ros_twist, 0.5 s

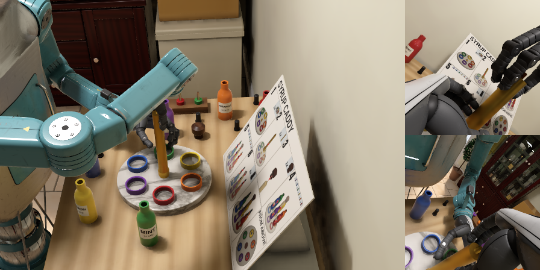R 418 116 210, -1 0 -100, -65 76 1, 44, tips 16 18 124, 21 76 125, 4 76 126. L 416 120 133, 48 -87 -5, -87 -48 0, 36, tips 15 -21 124, 21 -72 125, 4 -72 125. Base. Camera 789 -874 1026, -20 74 -64, 97 23 -4

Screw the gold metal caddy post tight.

right_twist: {linear: {x: -0.002, y: -0.005, z: -0.001}, angular: {x: -0.01, y: 0.00, z: 0.30}}
right_gripper: {position: 0.036}
right_thumb: {thumb_x: -0.001, thumb_y: 0.011, thumb_z: -0.001}
right_index: {index_x: 0.000, index_y: -0.008, index_z: 0.000}
right_middle: {middle_x: 0.000, middle_y: -0.008, middle_z: 0.000}
left_twist: {linear: {x: 0.000, y: 0.000, z: 0.000}, angular: {x: 0.00, y: 0.00, z: 0.00}}
left_gripper: {position: 0.036}
left_thumb: {thumb_x: 0.000, thumb_y: 0.000, thumb_z: 0.000}
left_index: {index_x: 0.000, index_y: 0.000, index_z: 0.000}
left_middle: {middle_x: 0.000, middle_y: 0.000, middle_z: 0.000}
cmd_vel: {linear: {x: 0.000, y: 0.000}, angular: {z: 0.000}}
